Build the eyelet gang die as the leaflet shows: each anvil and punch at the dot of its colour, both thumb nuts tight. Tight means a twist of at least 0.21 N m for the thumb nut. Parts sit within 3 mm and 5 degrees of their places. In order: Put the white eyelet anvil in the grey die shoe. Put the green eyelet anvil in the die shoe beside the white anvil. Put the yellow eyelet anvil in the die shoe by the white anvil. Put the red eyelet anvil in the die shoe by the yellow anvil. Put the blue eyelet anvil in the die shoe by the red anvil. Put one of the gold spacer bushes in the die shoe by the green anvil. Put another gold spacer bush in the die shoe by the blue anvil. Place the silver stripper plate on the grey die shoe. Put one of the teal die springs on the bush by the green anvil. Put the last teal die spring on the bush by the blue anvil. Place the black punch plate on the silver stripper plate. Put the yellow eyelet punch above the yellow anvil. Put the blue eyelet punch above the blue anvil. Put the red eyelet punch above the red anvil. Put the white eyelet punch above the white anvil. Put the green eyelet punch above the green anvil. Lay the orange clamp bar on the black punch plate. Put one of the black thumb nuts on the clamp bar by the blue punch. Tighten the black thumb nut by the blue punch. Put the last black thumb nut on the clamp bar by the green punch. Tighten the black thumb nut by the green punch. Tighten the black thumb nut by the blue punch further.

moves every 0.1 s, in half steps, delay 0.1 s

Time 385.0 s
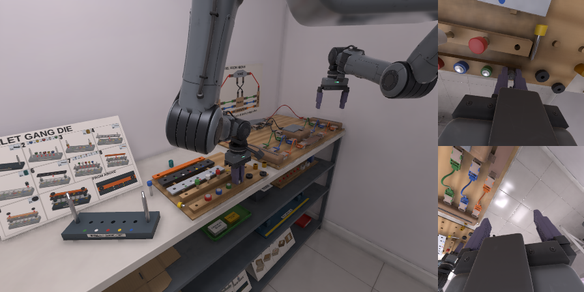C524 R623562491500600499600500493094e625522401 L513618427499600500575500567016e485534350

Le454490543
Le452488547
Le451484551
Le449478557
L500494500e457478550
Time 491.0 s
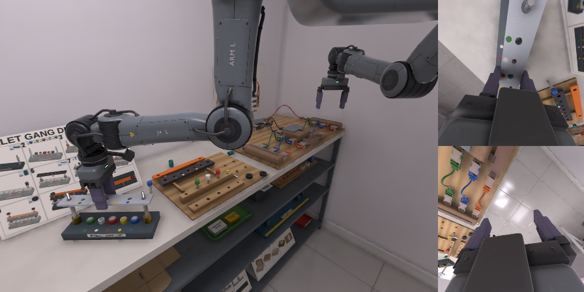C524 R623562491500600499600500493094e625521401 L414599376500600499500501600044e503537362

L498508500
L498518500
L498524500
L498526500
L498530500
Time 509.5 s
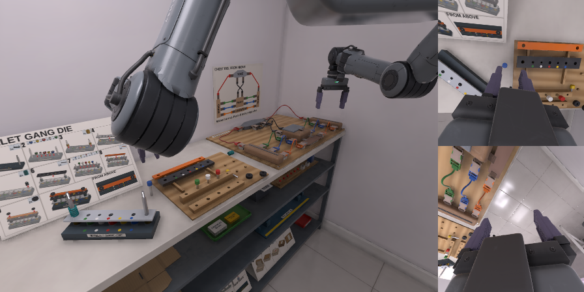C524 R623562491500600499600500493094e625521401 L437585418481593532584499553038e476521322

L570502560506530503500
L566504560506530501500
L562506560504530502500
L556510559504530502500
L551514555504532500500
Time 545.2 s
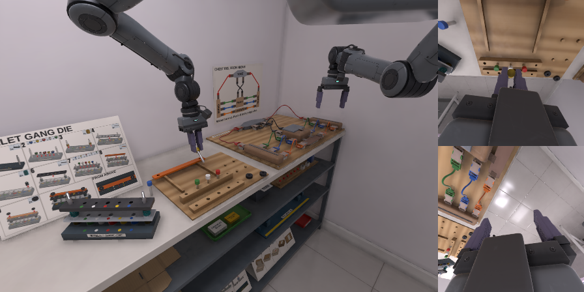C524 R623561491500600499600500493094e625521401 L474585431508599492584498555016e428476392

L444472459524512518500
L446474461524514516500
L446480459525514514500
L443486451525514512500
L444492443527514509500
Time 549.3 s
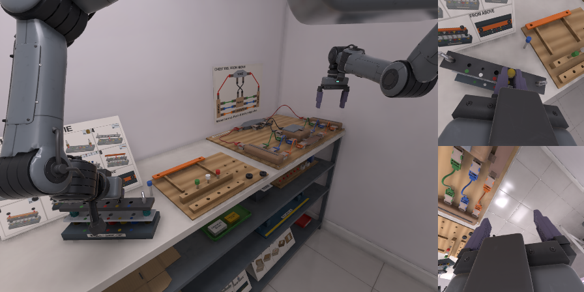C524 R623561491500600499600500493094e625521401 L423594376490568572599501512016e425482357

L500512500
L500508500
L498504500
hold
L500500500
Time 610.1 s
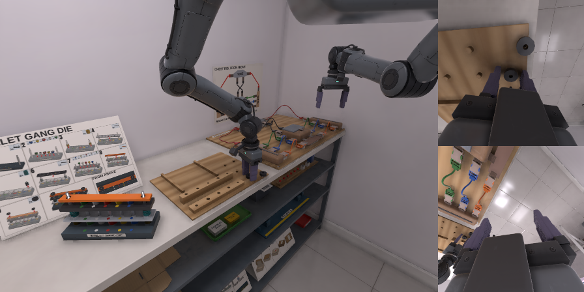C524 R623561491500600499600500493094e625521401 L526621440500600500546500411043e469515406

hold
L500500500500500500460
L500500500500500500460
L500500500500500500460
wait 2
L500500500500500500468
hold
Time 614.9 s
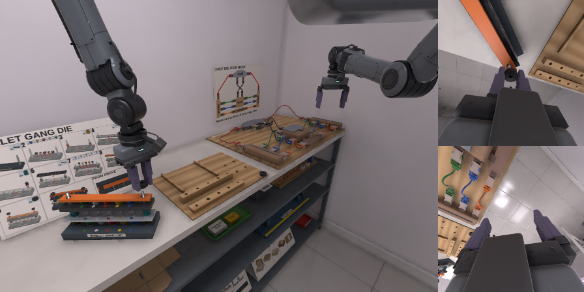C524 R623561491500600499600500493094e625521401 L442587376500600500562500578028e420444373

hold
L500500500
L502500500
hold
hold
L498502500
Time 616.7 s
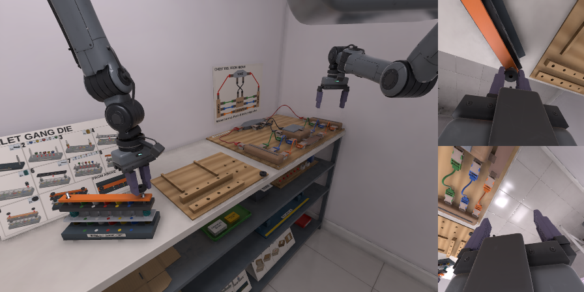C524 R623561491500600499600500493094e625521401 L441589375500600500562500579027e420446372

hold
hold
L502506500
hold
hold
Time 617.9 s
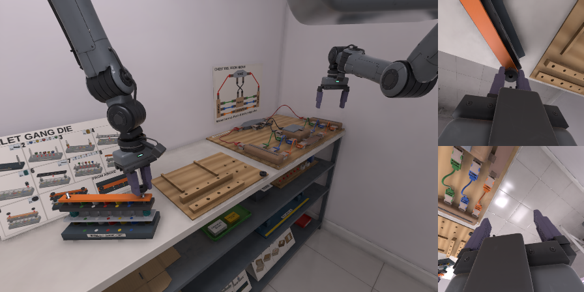C524 R623561491500600499600500493094e625521401 L441590376500600499562501579027e420447372

hold
L502502500
hold
L502504500
hold
L500502500
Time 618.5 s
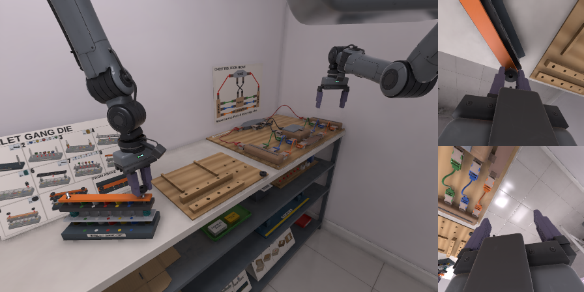C524 R623561491500600499600500493094e625521401 L441590376500600500562500579027e420447372

hold
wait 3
L500502500
L500504500
L500504500
hold
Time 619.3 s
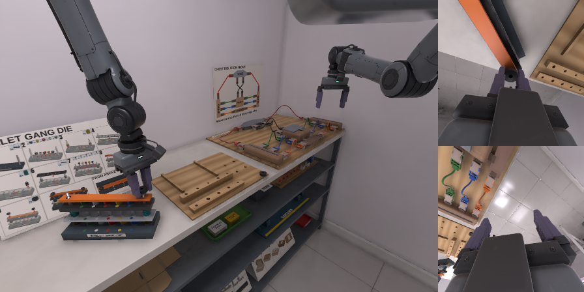C524 R623561491500600499600500493094e625521401 L441591376500600500562500579027e420448372

L500502500
hold
L500500500
hold
L500500500
L500502500
L500504500
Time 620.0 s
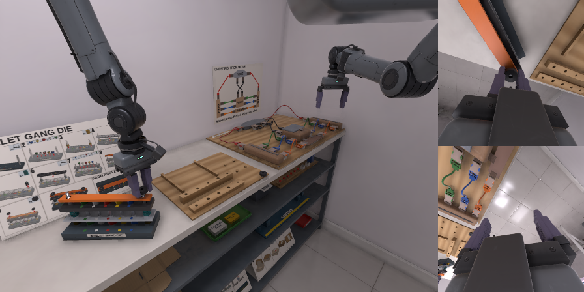C524 R623561491500600499600500493094e625521401 L441592376500600500562500579027e420448372

L500504500
hold
hold
L500500500
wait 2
L500502500
L500504500
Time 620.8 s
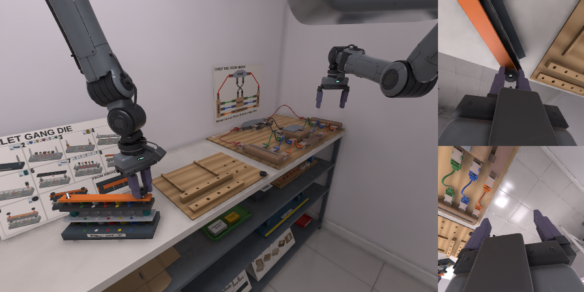C524 R623561491500600499600500493094e625521401 L441592376500600500562500579027e420449372

L498504500
hold
hold
L498506500500544500504
L500506500500588500500
L498504500500602500500
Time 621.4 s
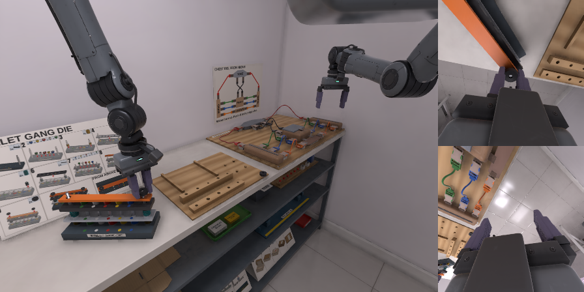C524 R623561491500600499600500493094e625521401 L441592376500600500578501563027e420450372

L498504500500602500500
L500504500500604500500
L500504500500604500500
L500504500500604500500
L500504500500604500500
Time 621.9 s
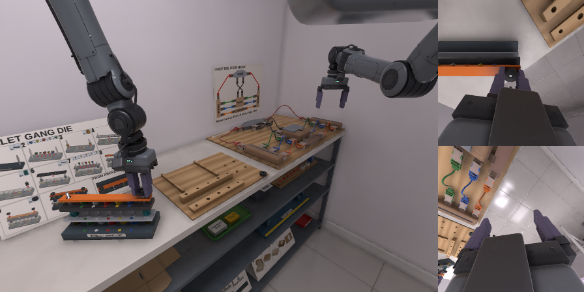C524 R623561491500600499600500493094e625521401 L441592376500600500596500472027e420450372

L500504500500604500500
L500504500500604500500
L500504500500604500500
L500504500500604500500
L500504500500604500500
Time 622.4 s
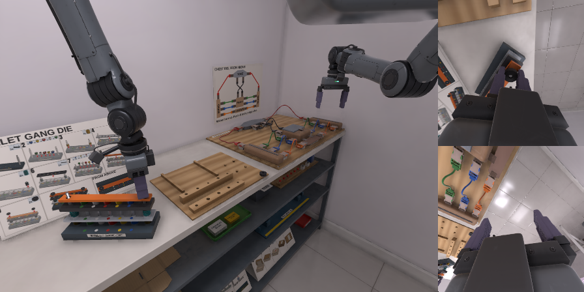C524 R623561491500600499600500493094e625521401 L441592376500600500521500402027e420450372

L500504500500604500500
L500504500500604500500
L500504500500604500500
L500504500500604500500
L500504500500604500500
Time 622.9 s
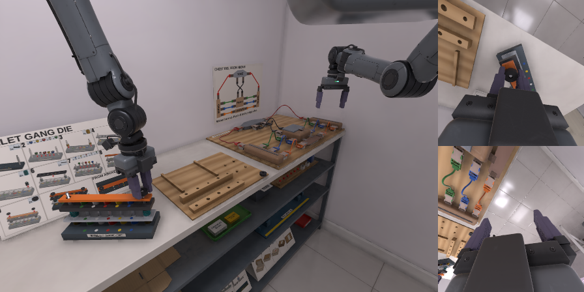C524 R623561491500600499600500493094e625521401 L441593376500600500438500421027e420450373

L498504500500604500500
L498504500500604500500
L498504502500604500500
L500504502500604500500
L498504502500604500500
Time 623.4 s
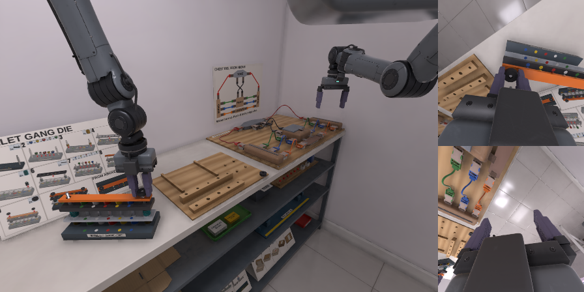C524 R623561491500600499600500493094e625521401 L442593376500600500400500507027e420450373

L498504502500604500500
L500504500500604500500
L500504500500600500500
L500504500500578498500
L500504500500552498500
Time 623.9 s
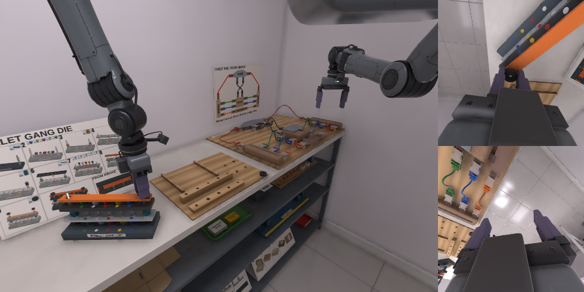C524 R623561491500600499600500493094e625521401 L442593376500600500447500585027e420450374

L498504500500528500500
hold
hold
L500504500500500500514
L500504500500500500512
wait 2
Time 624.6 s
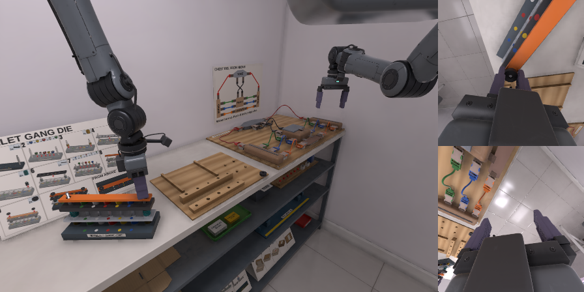C524 R623561491500600499600500493094e625521401 L442593376501600500463501593027e420450374

hold
hold
hold
hold
L500500500500458500500
L500500500500414500500
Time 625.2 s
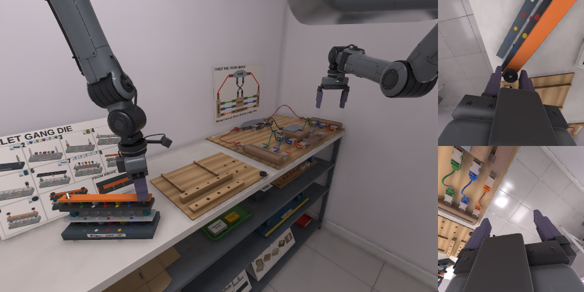C524 R623561491500600499600500493094e625521401 L442593376501600500463501593039e420450373

L500500500500398500500
L500500502500396500500
L500500500500398500500
L500500500500398500500
L500500500500398500500
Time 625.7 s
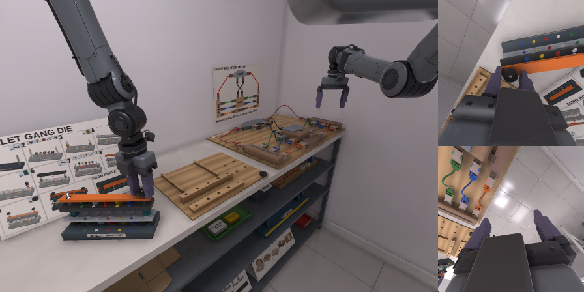C524 R623561491500600499600500493094e625521401 L442593376501600500404501528039e420450373

L502500500500398500500
L500500500500396500500
L500500500500396500500
L498500500498398500500
L500500500498398500500
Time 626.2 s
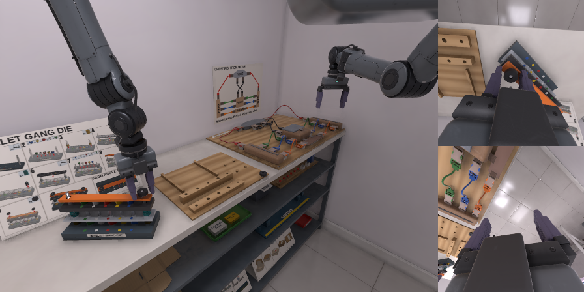C524 R623561491500600499600500493094e625521401 L441593376500600501423501436039e420450373

L500500500500398500500
L500500500500398500500
L500500500500398500500
L500500500500396500500
L500500500500396500500
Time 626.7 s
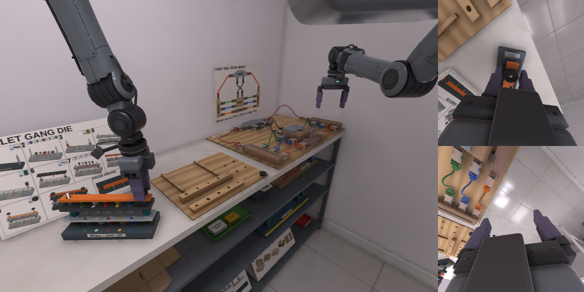C524 R623561491500600499600500493094e625521401 L441593376500600500510500400039e420450372

L500500500500398500500
L500500500500398500500
L500500500500398500500
L500500500500398500500
L500500500500398500500
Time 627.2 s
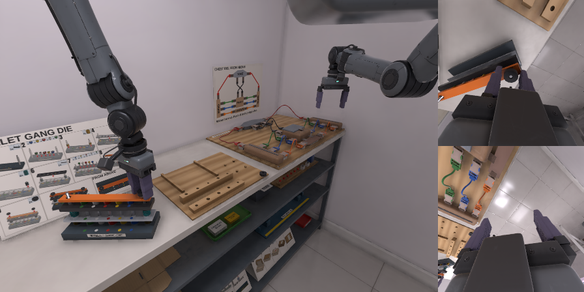C524 R623561491500600499600500493094e625521401 L441593376499600500588501453039e420450372

L500500500500398500500
L500500500500398500500
L500500500500396500500
L500500500500400500500
L500500500500424500500
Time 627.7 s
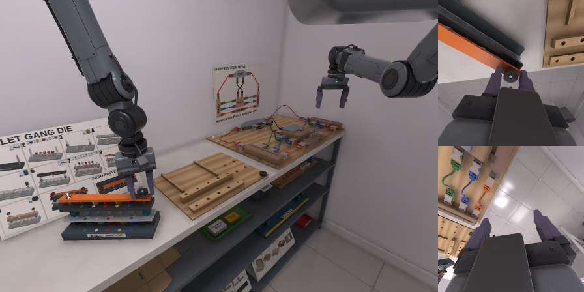C524 R623561491500600499600500493094e625521401 L441593376499600500588501547039e420450371

L500500500500450500500
L500500500500474500500
hold
hold
L500500500500502500495
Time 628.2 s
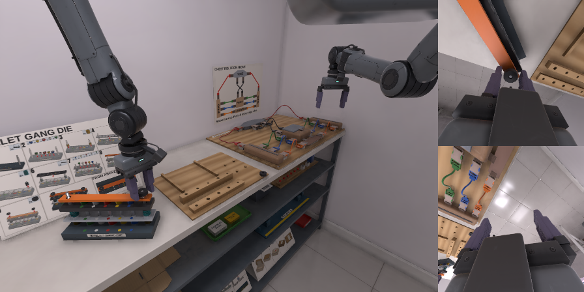C524 R623561491500600499600500493094e625521401 L441593376500600500561501579039e420450371

hold
hold
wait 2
L500500500500500500495
hold
L500500500500500500495
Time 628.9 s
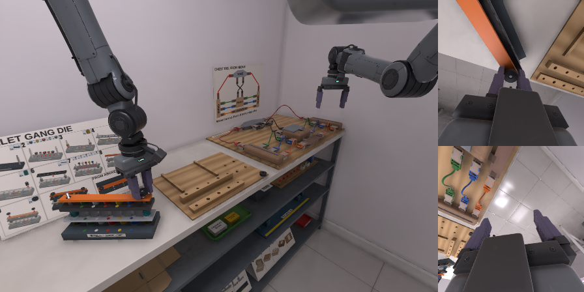C524 R623561491500600499600500493094e625521401 L441593375500600500562501579029e420450371

hold
L500500500500500500495
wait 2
L500500500500542500504
L500500500500586500500
L500500500500602500500
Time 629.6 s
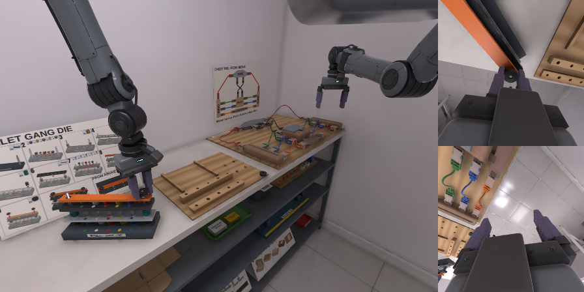C524 R623561491500600499600500493094e625521401 L441593375499600500578501563029e420450371

L500500500500602500500
L500500500500602500500
L500500500500602500500
L500500500500604500500
L500500500500604500500
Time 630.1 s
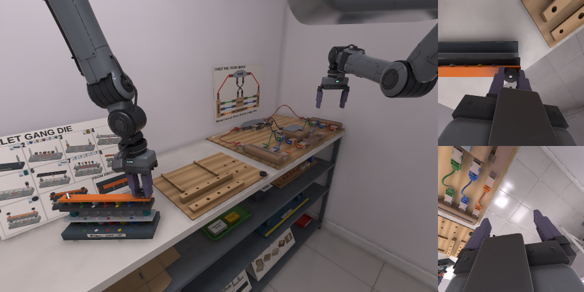C524 R623561491500600499600500493094e625521401 L441593376499600500596501471029e420450372

L500500500500602500500
L498500500500602500500
L498500500500602500500
L498500500500602500500
L498500500500604500500
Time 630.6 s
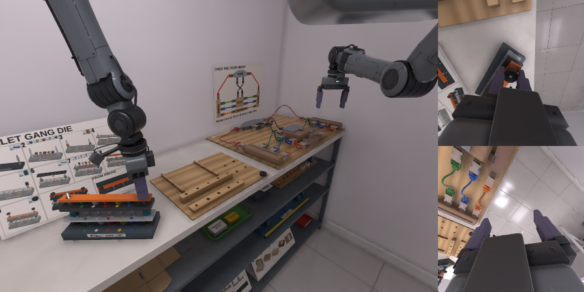C524 R623561491500600499600500493094e625521401 L441593376500600501530501405029e420450372

L498500500500604502500
L498500500500602502500
L498500500500602500500
L498500500500602500500
L500500500500602500500
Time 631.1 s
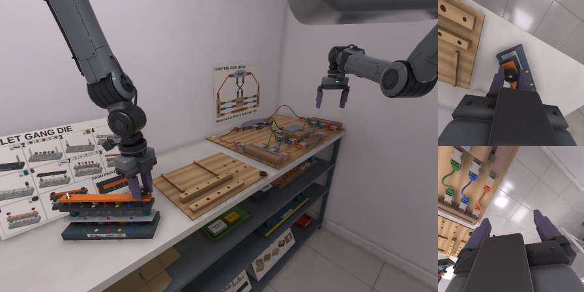C524 R623561491500600499600500493094e625521401 L441593376500600501438501422029e420450372

L500500500500604500500
L498500500500604500500
L498500500500602500500
L500500500500602500500
L500500500500604500500
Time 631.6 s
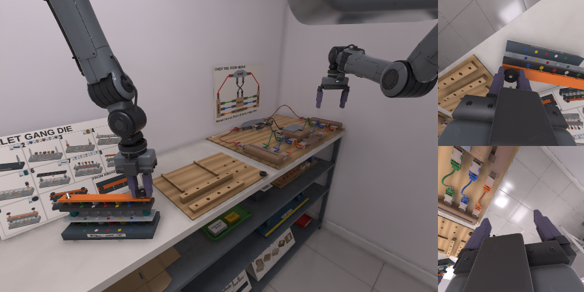C524 R623561491500600499600500493094e625521401 L442593376501600500400501508029e420450373

L500500500500604500500
L500500502500602500500
L500500502500598500500
L500500502500576500500
L500500500500550500500
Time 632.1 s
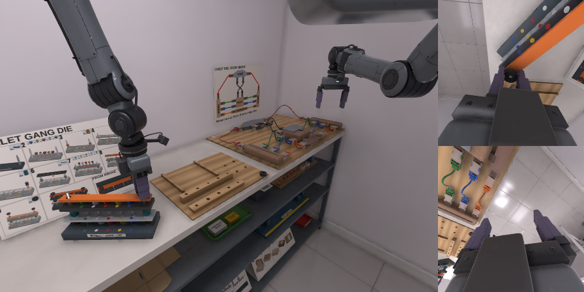C524 R623561491500600499600500493094e625521401 L442593376500600499448501585029e420450373

L498500500500526500500
hold
hold
L500500500500500500514
L500500500500500500510
hold
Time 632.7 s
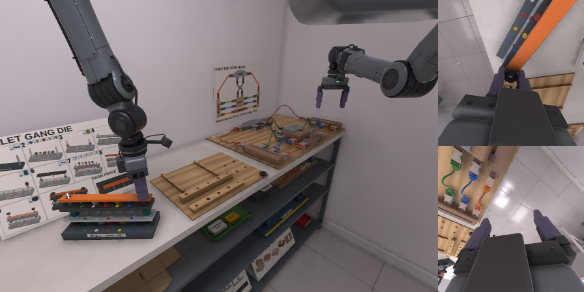C524 R623561491500600499600500493094e625521401 L442593376500600499463501593029e420450373

hold
L500500500
hold
hold
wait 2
L500500500500456500500
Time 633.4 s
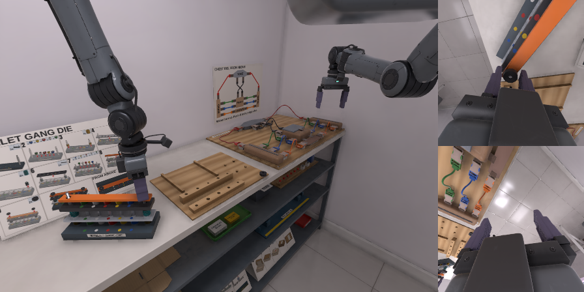C524 R623561491500600499600500493094e625521401 L441593376500600499463501593039e420450373

L500498500500414500500
L500498500500398500500
L500500500500398500500
L500500500500398500500
L500500500500398500500
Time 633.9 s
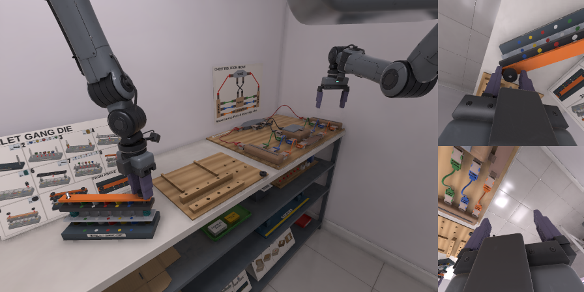C524 R623561491500600499600500493094e625521401 L441593376501600500407501537039e420450373

L500500500500398500500
L500500500500396500500
L500500500500396502500
L500500500500398502500
L500500500500398500500
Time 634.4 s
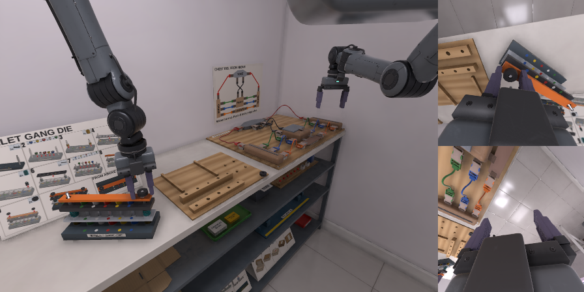C524 R623561491500600499600500493094e625521401 L441593376500600500412500452039e420450373

L500500500500398500500
L500500500500398500500
L500500500500396500500
L500500500500398500500
L500500500500398500500
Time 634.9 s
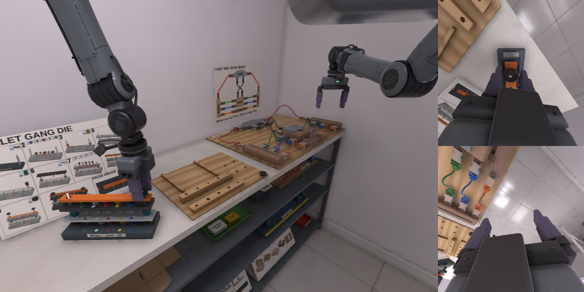C524 R623561491500600499600500493094e625521401 L441593376500600501491500400039e420450372

L500500500500398500500
L500500500500398500500
L500500500500398500500
L500500500500396500500
L500500500500396500500
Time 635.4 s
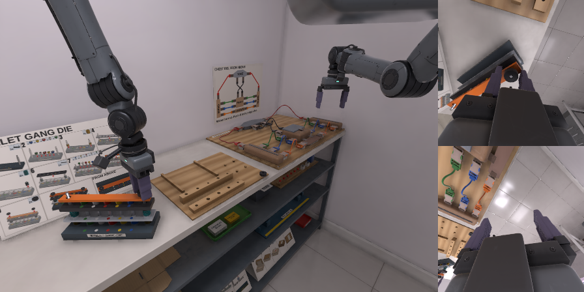C524 R623561491500600499600500493094e625521401 L441593376499600500577501436039e420450372

L500500500500398500500
L500500500500398500500
L500500500500398500500
L500500500500398500500
L500500498500402500500
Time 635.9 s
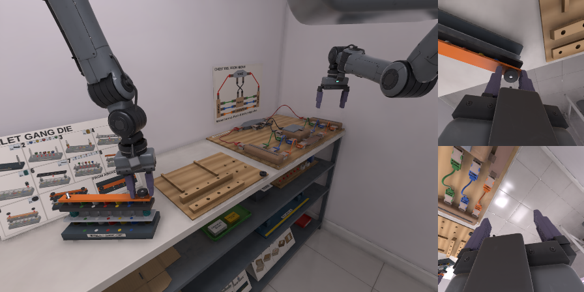C524 R623561491500600499600500493094e625521401 L441593376499600500596501529039e420450371

L500500498500424500500
L502500500500450500500
L502500502500474500500
hold
hold
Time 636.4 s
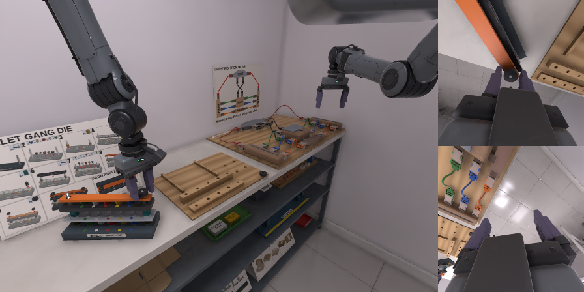C524 R623561491500600499600500493094e625521401 L441593375500600499562501579039e420450371

L498500500500500500495
hold
hold
hold
L500500500500500500495
hold
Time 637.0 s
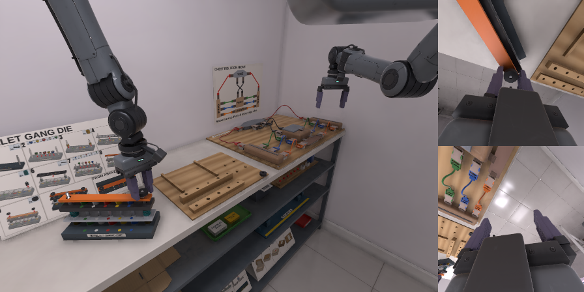C524 R623561491500600499600500493094e625521401 L441593376500600499561501579029e420450371

L500500500500500500495
hold
L500500500500500500495
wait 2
L500500500500544500500
L500498500500588500504
L500498500500602500500
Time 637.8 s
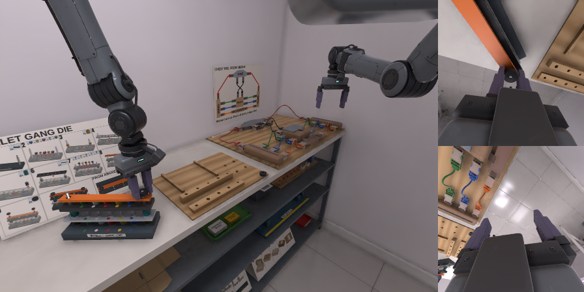C524 R623561491500600499600500493094e625521401 L441593376500600499571501570029e420450371

L500500498500602500500
L500500500500602500500
L500500500500602498500
L500500500500602500500
L498500500500602500500
